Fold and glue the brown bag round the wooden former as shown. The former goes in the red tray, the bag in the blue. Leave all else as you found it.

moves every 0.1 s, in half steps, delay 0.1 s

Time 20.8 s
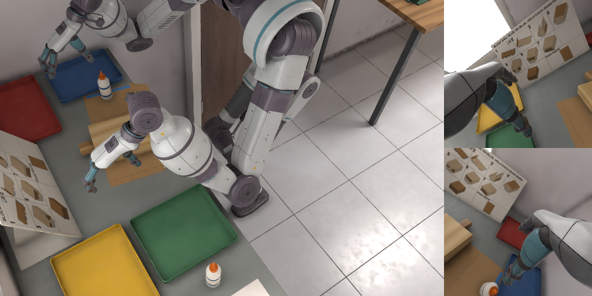C554 R393760528500600500416500446119t521487652i530630654m506630655e435794610 L442765423500600499585500553119t521514652i530370654m506370654e534800435

hold
B498501500
B494505499
B488510499
B482515498
B476519497
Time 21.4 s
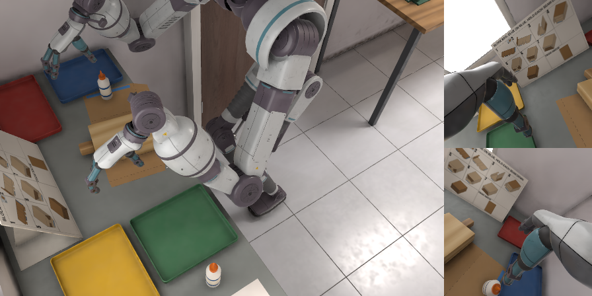C554 R396761528500600500416501446119t521487652i530630654m506630655e438794610 L445766423500600499585500553119t521514652i530370654m506370654e537800435

B471523496
B466527496
B462531496
B458534496
B455536495
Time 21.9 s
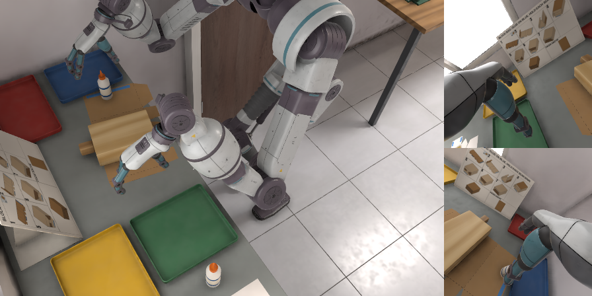C554 R420760528500600500415500448119t521487652i530630654m506630655e465794609 L468765421500600499585500552119t521514652i530370654m506370654e560800432

B453538495
B452539494
B451540495
B451540495
B452539495
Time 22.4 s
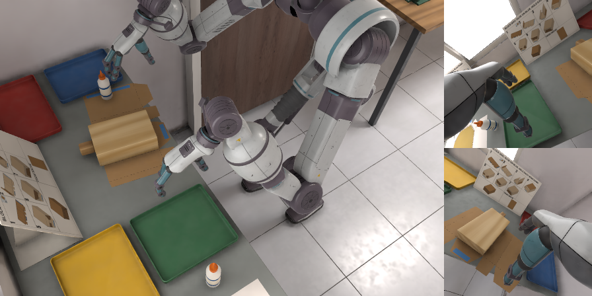C554 R448760527500600500414500449119t521487652i530630654m506630655e491794607 L495765419500600499586500550119t521514652i530370654m506370654e584800429

B454538494
B456536495
B459533495
B463529496
B468526496
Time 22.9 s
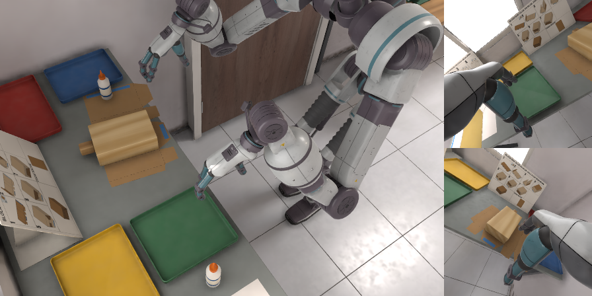C554 R478760525500600500413500451119t521487652i530630654m506630655e522794605 L522765417500600500587500549119t521514652i530370654m506370654e612800425

B473522497
B478518498
B483513498
B489508499
hold
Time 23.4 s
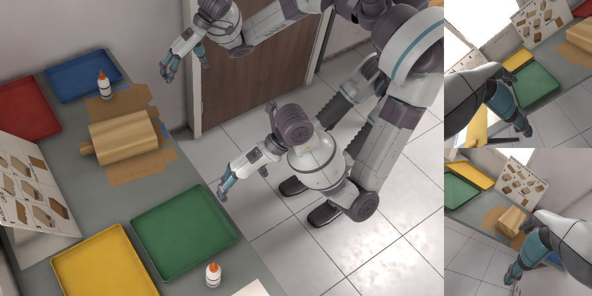C554 R493760524500600500413500452119t521487652i530630654m506630655e541794603 L536765415500600500588501548119t521514652i530370654m506370654e628800422

hold
hold
hold
hold
hold
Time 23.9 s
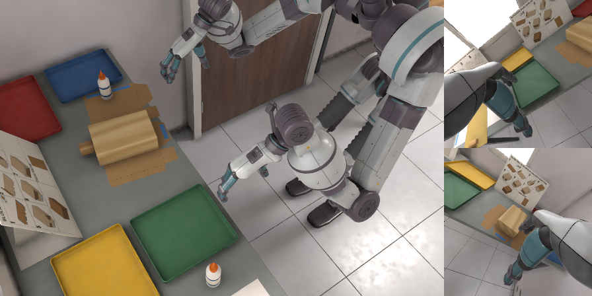C554 R493760524500600500413500452119t521487652i530630654m506630655e541794603 L536766415500600499588500548119t521514652i530370654m506370654e628800422

hold
hold
R462514495496500507500t500501501i500499501m500498500e497480552 L461512521490508520500t500499500i500501500m500502500
R427526489490502515500t500505501i500495501m500495500e494462590 L424524541482516538500t500495501i500505501m500505500
R408534488489502519500t500508501i500492501m500492500e502472579 L407534559477518542500t500492501i500507501m500508500
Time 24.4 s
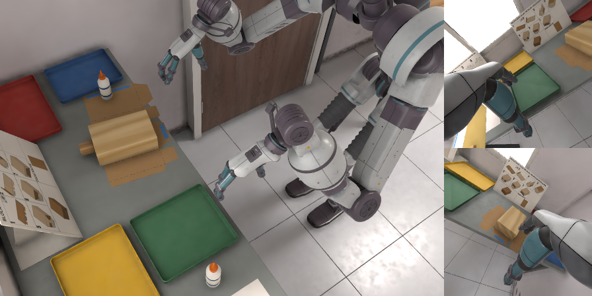C554 R486762522495600498412495452119t521488652i530627654m506628654e540790612 L528768419488599494589514543119t522512652i530373654m506372654e632803426

R408534488488502516500t500510501i500491500m500490500 L402534563478518540500t500492501i500507501m500505500
R408534484488502516500t500510500i500495498m500489500 L401538561480518537500t500493500i500505500m500505500
R408534484488502516500t500511500i500497498m500489500 L401540556481518535500t500498500i500502500m500501500
R407534486490502515500t500511500i500496499m500489500 L398540553481516533500t500495501i500502500m500503500
R406534487490502515500t500505500i500495500m500495500 L394538548481518533500t500499500i500501500m500501500
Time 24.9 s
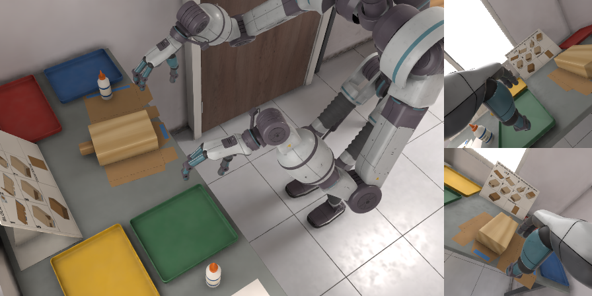C554 R464770519484598490413481454092t522503653i530616655m506614654e542790616 L505775432460590482586544526104t522503653i530380655m506378654e636810435

R407534486490502515500t500504500i500495500m500495500 L390536538481518531500t500498500i500501500
R407536486493502514500t500502500i500495500 L387534522482520527500t500495500i500503500m500501500
R404532486493504514500t500501500i500499500m500499500 L383530507483520525500t500501500i500501500m500502500e467484486
R404530486492504512500t500505500i500497500m500499500 L381524493487520522500
R404528486492504512500t500501500i500499500 L382518482489520519500
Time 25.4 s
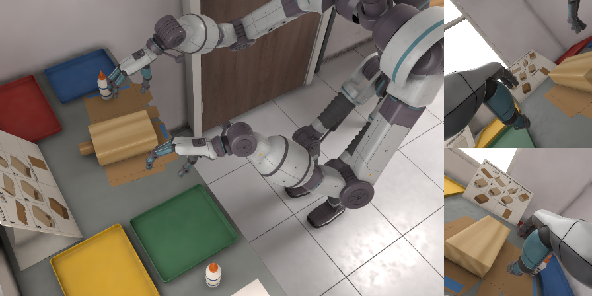C554 R437778515473595484415469458080t522509653i530610655m506608654e540792609 L472783439437574478576565502099t522501653i530382655m506381654e629808438

R403526488494504513500t500501500 L380512477491520513500
R403526488495504511500t500498500i500499500 L380508477496518509500
R404524486495504511500 L378502480498516504500
R404524486496504509500 L377500493503516499500
R404522486497504510500 L375500505504516495500
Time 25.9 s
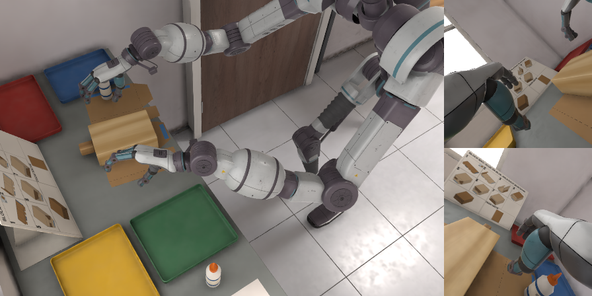C554 R414784512466592482416461462078t522509653i530608655m506607654e536790602 L444785435430570484571569489100t522502653i530382655m506381654e613797429

R403524484498504508500 L379504523510516489500
R406528483499504506500 L387510536514516485500
R421536484500506504500 L404520542518514478500
R438548485501506503500 L423532538522512473500
R461558490501506503500 L448544528519508476500
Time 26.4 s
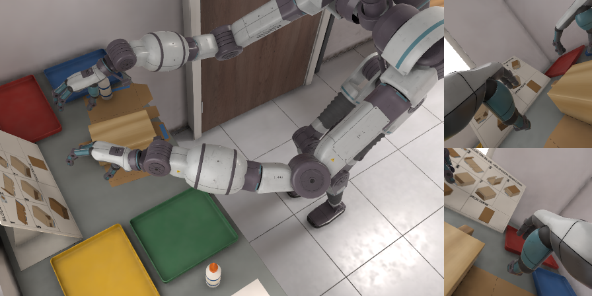C554 R390793509462591483416458466078t522509653i530608655m506607654e526783587 L415791445441581503580559487100t522502653i530382655m506381654e580765426

R480566495 L477558511511504487500
R496568498 L496564503504502495500
R500554500 L501550498
R501530498 L498526499
L498516499
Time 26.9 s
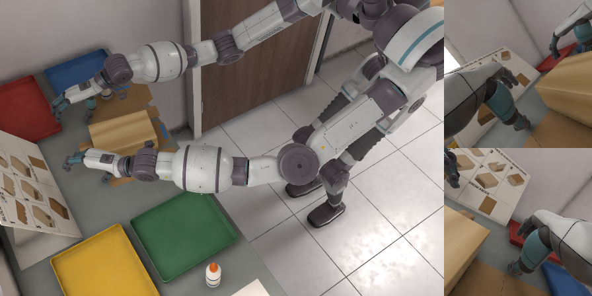C554 R387804508461590484416457467076t521510653i530608655m506607655e527785584 L412802447446584508583555488100t522502653i530382655m506381654e575761430

R498526499502500501500 Lt500501500
Rt500495500
Rt500494500
R500520500t500493500 L502512501t500502499
R507512504t500492500 L509514504t500503499
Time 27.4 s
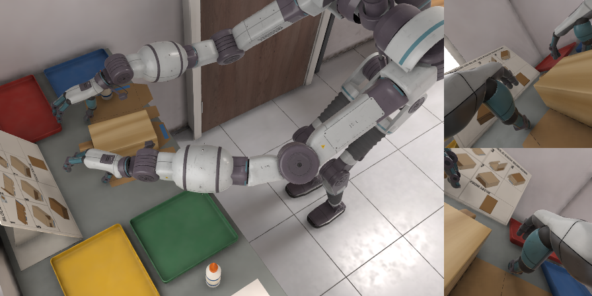C554 R388804508461591484416458466074t521513653i530608655m506607655e527785584 L412803447447584508583554488098t521501654i530382655m506381654e575761430

R515508505499500502500t500491500 L515514505
R519508503499498502500t500489500 L521512503500498500500t501506499
R521508499t500488500 L528510502500496500500t502509499
R522510495500496500500 L534510499500494500500t502510499
R530510493500494500500t501488500 L545510495500494500500t502511499
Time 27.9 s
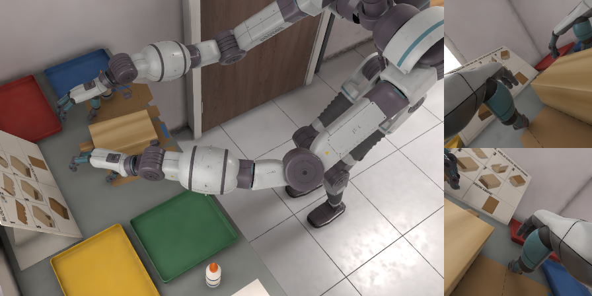C554 R392804509461590484416457466075t521512653i530608655m506607655e530787586 L417803448447584507584554489094t520497653i530382655m506381654e579767428

R538510490500490500500t502488500 L556510494500492500500t502512499
R545510486500490500500t502487500 L565510494500490500500t501513498
R547512485500490500500t503487499 L568512493500488500500t501513498
R550512484498490499500t503487499 L568512493500488500500t500513498
R548512484499490497500t504487499 L568514493500488500500t500513498
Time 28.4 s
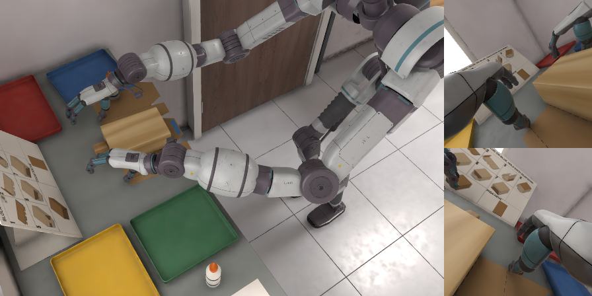C554 R402803506461590481420457459077t519510653i530608655m506607655e533790591 L432803447446584503584554496097t523499654i530382655m506381654e594781427

R548512484499490497500t505488499 L568514493500490500500t499513498
R548514484500490500500 L569516496500490500500t499513497
R542514487498492499500t506489499 L560516496498490499500t499514497
R531512491498494499500t506489499 L543516494
R513502491 L519500494500496500500t499515497
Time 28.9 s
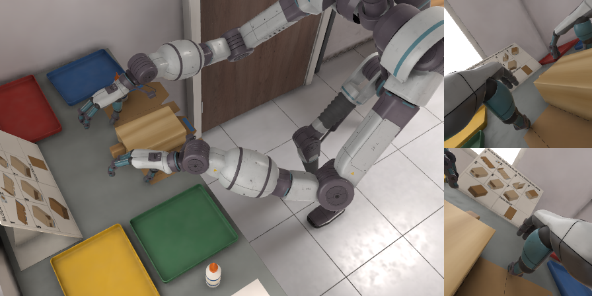C554 R413803502463590478423457453080t521507653i530608655m506607655e538793597 L448802446446584499584554503099t522501654i530382655m506381654e609794429

R497484487t504492500 L500472491
R497454501489502490500 L509450495498504508500t498511497
R512422530470508479500t500502500 L539436506495512524500t499498500
R531408564460512472500t497508500 L579452521494516530500t500490502
R544410584459512471500t496509500e524500565 L605468531496516531500t501489502
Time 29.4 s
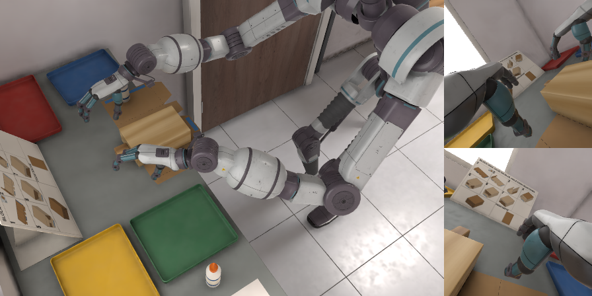C554 R417790506473589464417459462085t524502653i530608655m506607655e538793601 L456792447436577500577564497108t521510652i530382655m506381654e619797424

R547420594460512472500 L617488535498514528500
R546430601461512474500 L618504536499512524500
R544442606460514473500 L617514533499510520500
R542452614457516474500 L617520530499510520500
R536480618451518472500 L616532528502508519500
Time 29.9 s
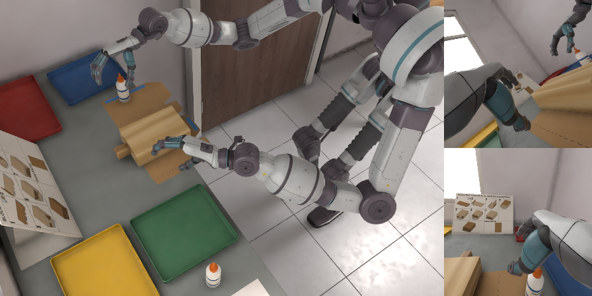C554 R428773528485577439406468484079t521508653i530608655m506607655e547794615 L483790455423564506563577489101t522503653i530382655m506381654e645805423

R527518613449518473500e588546521 L615544525502506519500
R514562598446520474500 L608560520502504519500
R505600580445520475500 L599576511502502519500
R500618554444522477500 L585590504505502518500
R498618526444522482500 L572604495505500518500
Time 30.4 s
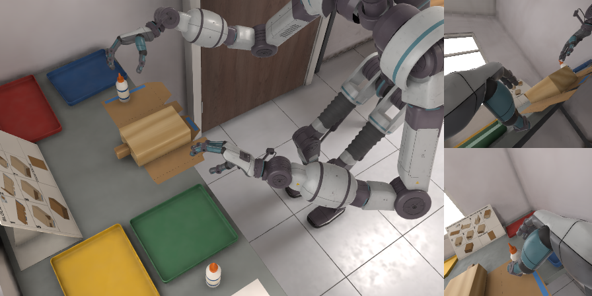C554 R433783551486545412401489510079t521508653i530608655m506607655e569806618 L510803460414550510548587489101t522503653i530382655m506381654e677810430

R497590505455518487500 L554614489504496515500
R497548496477510493500 L540620482505492513500
L527622482505490512500
R500502500 L518626486507486512500
L510600489505486509500
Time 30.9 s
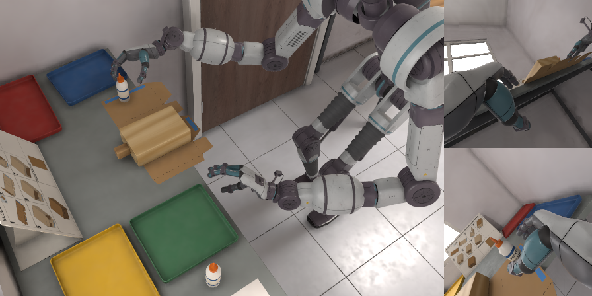C554 R432796553479522405402500522079t521508653i530608655m506607655e581814607 L521831456408537508537593495101t522503653i530382655m506381654e691814443

R500502500 L504554495503492504500
hold
hold
hold
R493510474
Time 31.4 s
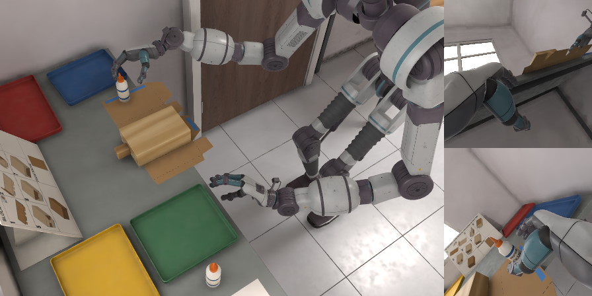C554 R433796553479523405402500522079t521508653i530608655m506607655e581814607 L522841455406534504534594498101t522503653i530382655m506381654e689817452

R485520448t500502500i500498500m500498500e486506460
R483518438t500506500i500495500m500495500
R488510452t500507500i500494500m500493500
R494502472t500509500i500492500m500492500
Rt500510500i500491500m500491500
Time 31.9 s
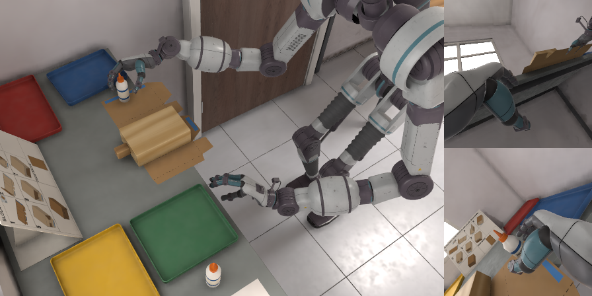C554 R429799541479522405402500522066t521515653i530601655m506600655e578815599 L522841455406534504534594498101t522503653i530382655m506381654e689817452

Rt500511500i500489500m500489500
Rt500510500i500489500m500489500
Rt500509500i500488500m500489500
Rt500509500i500495500m500495500
Rt500503500i500495500m500501500
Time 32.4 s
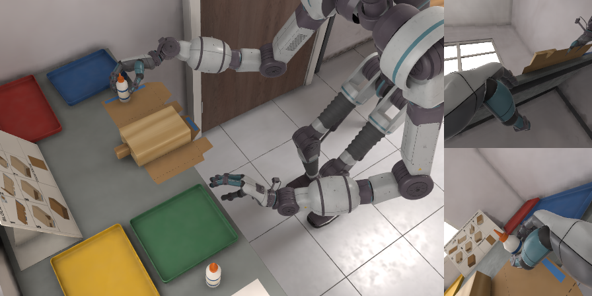C554 R429799541479523405402500522039t521527653i529587655m506587655e578815599 L522841455406534504534594498101t522503653i530382655m506381654e689817452

Rt500501499i500497499m500498499
Rt501508498i500492498m500495498
Rt501516496i500489497m500493498
Rt501518496i500489497
R500498500t501519496i500488497m500494498
R500488500
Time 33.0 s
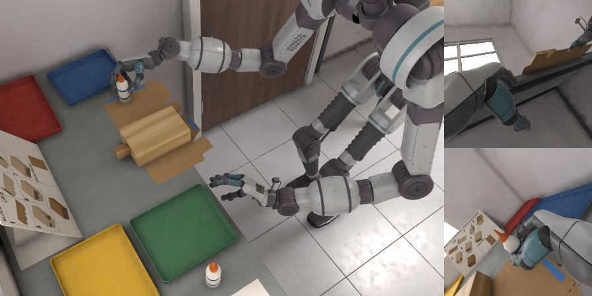C554 R429799541479523405402500522036t521528653i530585654m506585654e578815599 L522841455406534504534594498101t522503653i530382655m506381654e689817452

R500474500
R500454500
R500442500503498504500
R497446501518490513500
R496460498534482526500
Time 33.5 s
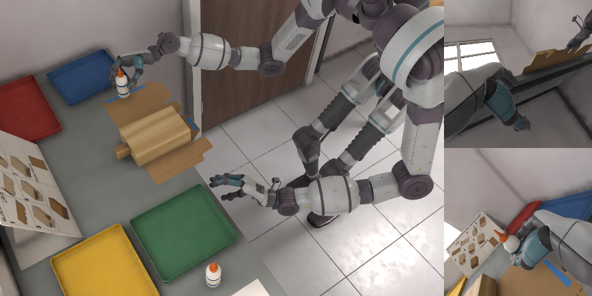C554 R429791541479523405402499522036t521528653i530584654m506585654e576814600 L522841455406534504534594498101t522503653i530382655m506381654e689817452

R492472498544478533500
R491478496547478536500
R489480495547480536500e457464548
R490484493547480536500e460466541
R487488494547482536500
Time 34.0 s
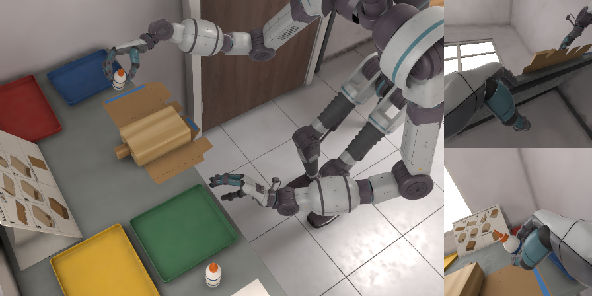C554 R428785541484552416405469499036t521528653i530584654m506585654e565806614 L522841455406534504534594498101t522503653i530382655m506381654e689817452

R485494495547482536500
R481496493547484536500
R479496492548486539500
R479500492549488537500
R479502492549488537500
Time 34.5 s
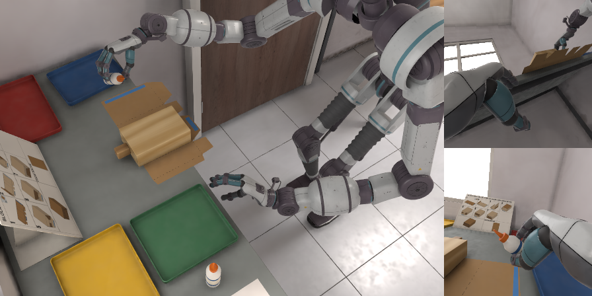C554 R423784540473576441422447467036t521528653i530584654m506585654e555796623 L522841455406534504534594498101t522503653i530382655m506381654e689817452

R478502491549490537500
R478502491549490537500e474476507
R477502489549492535500
R475502488549492535500
R475504488549494535500
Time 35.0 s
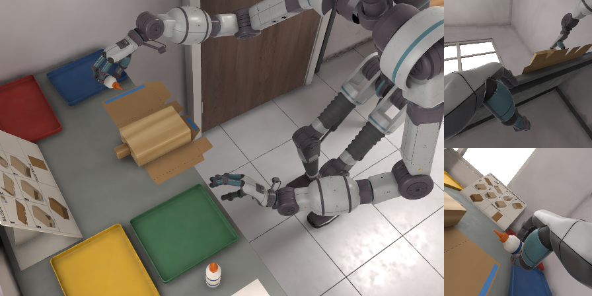C554 R416786539450583474444447437036t521528653i530584654m506585654e548789627 L522841455406534504534594498101t522503653i530382655m506381654e689817452

R475502488551494536500t503518497m500494499
R478504485552496534500
R479502483553498533500
R481502480554498531500
R481500480555498529500
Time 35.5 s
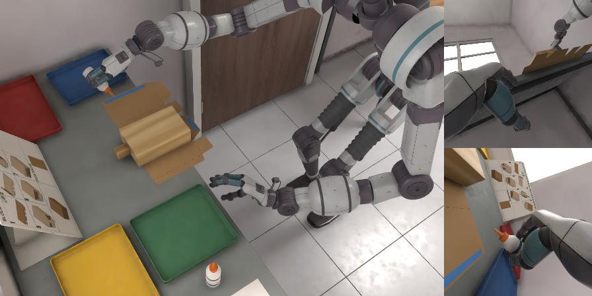C554 R408786537425566511462471412036t523528653i530584654m506585654e541786623 L522841455406534504534594498101t522503653i530382655m506381654e689817452

R486502480556500527500
R489506481555500525500
R492508480554500522500t500518495
R495514482553500519500
R498522486551500514500
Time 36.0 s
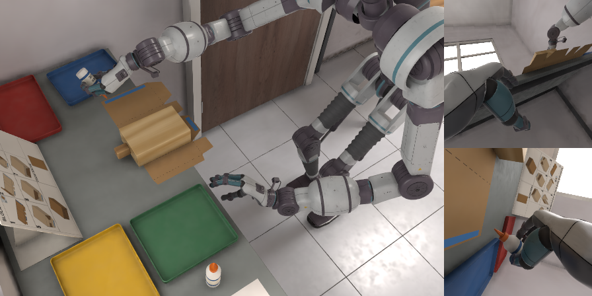C554 R404786534414539534465505407036t523528653i530584654m506585654e537785617 L522841455406534504534594498101t522503653i530382655m506381654e689817452

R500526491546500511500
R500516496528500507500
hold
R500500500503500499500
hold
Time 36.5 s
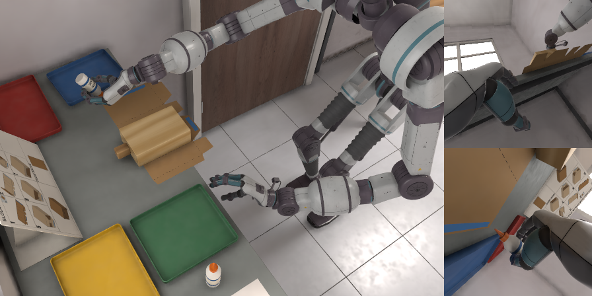C554 R403790532412519543463530412036t522528653i530584654m506585655e535784613 L522841455406534504534594498101t522503653i530382655m506381654e689817452

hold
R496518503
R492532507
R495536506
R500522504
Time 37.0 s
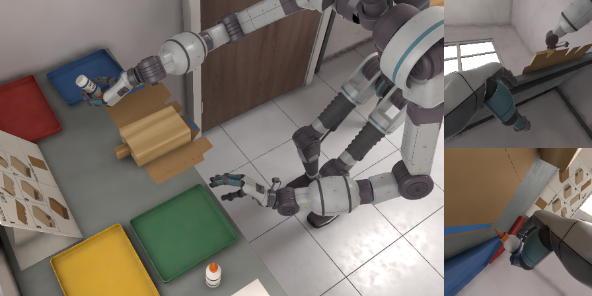C554 R402793533412519543463531412036t522528653i530584654m506585655e535785613 L522841455406534504534594498101t522503653i530382655m506381654e689817452

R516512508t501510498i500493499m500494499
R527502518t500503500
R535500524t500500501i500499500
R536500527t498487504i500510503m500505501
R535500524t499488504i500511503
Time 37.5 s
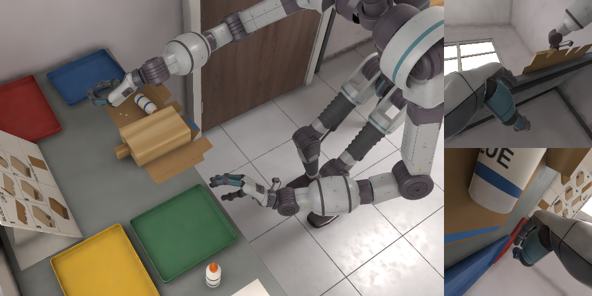C554 R408796537412519543464531412008t523546649i530571652m506576653e540786619 L522841455406534504534594498101t522503653i530382655m506381654e689817452

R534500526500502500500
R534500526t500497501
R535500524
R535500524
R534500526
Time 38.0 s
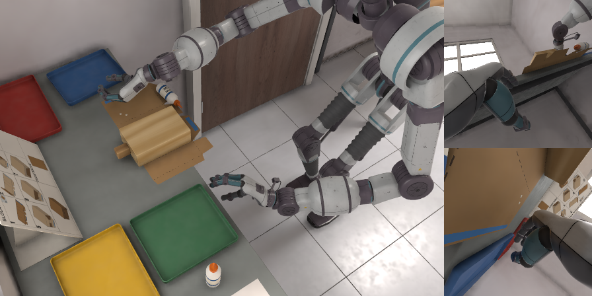C554 R417796543412519543463531412027t522534653i530582655m506582654e546787628 L522841455406534504534594498101t522503653i530382655m506381654e689817452

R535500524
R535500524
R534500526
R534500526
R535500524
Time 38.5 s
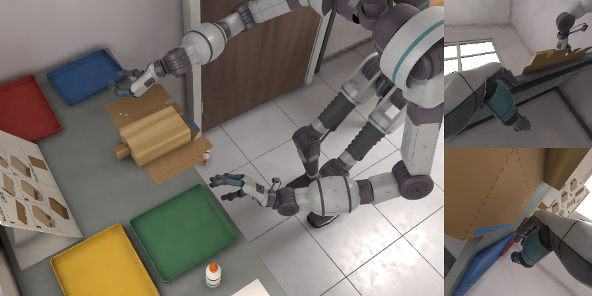C554 R426796549412519543463531412027t522534653i530582655m506582654e552785637 L522841455406534504534594498101t522503653i530382655m506381654e689817452

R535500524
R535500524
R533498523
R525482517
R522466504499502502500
